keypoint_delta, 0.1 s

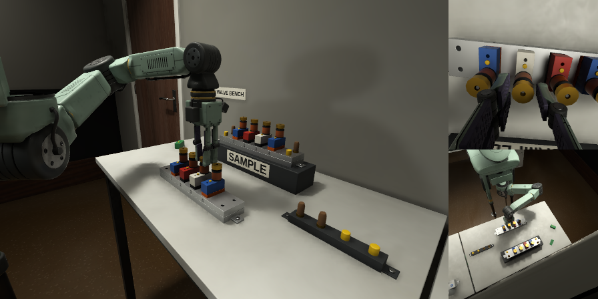R -51 208 569, 0 100 0, -72 0 69, 33. Base. Camera 1175, 0 32 95, 100 -1 0

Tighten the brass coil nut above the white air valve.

R499500499514500525487500476 B500500500
